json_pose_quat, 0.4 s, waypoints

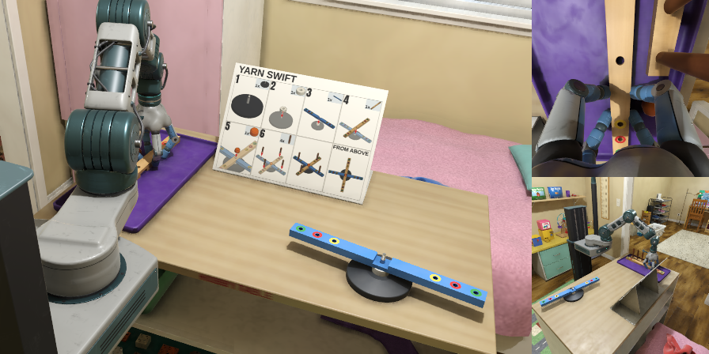R 644 185 25, 0 0 -100, 72 69 0, 44, tips 0 -32 156, 31 0 157, 0 31 156, -32 0 156. Base. Camera -529 -485 773, 82 24 -51, 32 -95 7
{"arm": {"position": [0.644, 0.185, 0.025], "rotation": [0.002, 0.391, 0.920, 0.001], "gripper": 0.044, "thumb": [0.000, -0.032, 0.156], "index": [0.031, 0.000, 0.157], "middle": [0.000, 0.031, 0.156], "ring": [-0.032, 0.000, 0.156]}, "base": [0.000, 0.000, 0.000]}

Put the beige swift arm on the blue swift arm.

{"arm": {"position": [0.643, 0.182, 0.045], "rotation": [0.001, 0.391, 0.920, 0.000], "gripper": 0.030, "thumb": [0.000, -0.012, 0.147], "index": [0.000, 0.000, 0.141], "middle": [0.000, 0.001, 0.142], "ring": [-0.002, 0.000, 0.142]}}
